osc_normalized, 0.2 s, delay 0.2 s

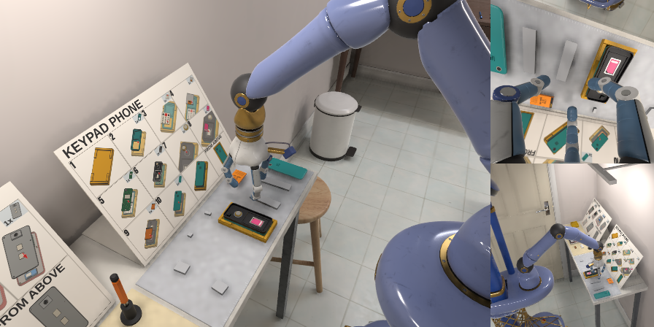R 556 -34 867, 0 0 -100, 25 97 0, 63, tips 0 -47 147, 32 18 147, -31 18 147. Base. Camera 264 512 1467, 37 -66 -65, -88 -48 -1

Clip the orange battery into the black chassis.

[0.052, -0.050, -0.001, -0.003, -0.002, 0.052, 0.36, 0.000, -0.014, -0.003, -0.018, -0.008, -0.006, 0.018, -0.012, -0.006, 0.000, 0.000, 0.000]
